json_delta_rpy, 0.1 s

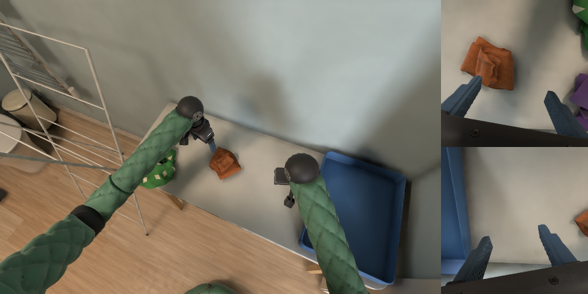R 700 -77 165, 18 7 -98, -34 94 0, 67. L 734 275 153, 0 -8 -100, 27 96 -8, 91. Base. Camera 367 -45 953, 41 27 -87, 43 -90 -8

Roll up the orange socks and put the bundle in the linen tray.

{"right": {"position": {"x": 2.2, "y": 22.1, "z": -1.6}, "rotation": {"roll": -0.1, "pitch": 0.5, "yaw": -2.7}, "grip": 0.69}, "left": {"position": {"x": 3.3, "y": 17.6, "z": 2.3}, "rotation": {"roll": 0.2, "pitch": -1.2, "yaw": 1.5}, "grip": 0.76}, "base": {"forward": 0.0, "left": -0.1, "turn_left": -0.1}}
